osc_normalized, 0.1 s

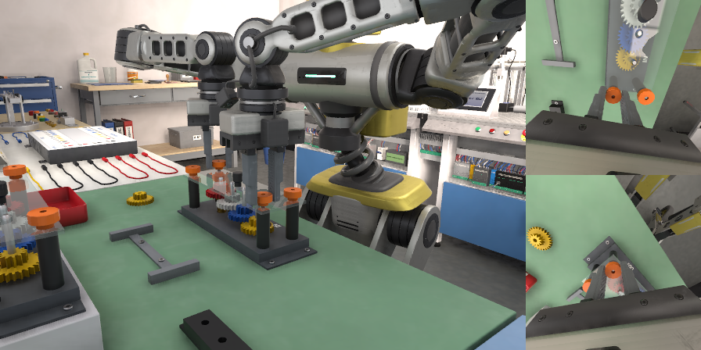R 300 -98 99, 0 0 -100, -78 62 0, 26. L 395 111 100, 0 0 -100, -95 32 0, 26. Base. Camera 817 516 285, -70 -67 -26, -69 72 0

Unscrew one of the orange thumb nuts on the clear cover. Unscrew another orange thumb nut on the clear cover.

[0.000, 0.000, 0.000, 0.000, -0.005, 0.159, 0.25, 0.000, 0.000, 0.000, -0.001, 0.000, 0.158, 0.25, 0.000, 0.000, 0.000]
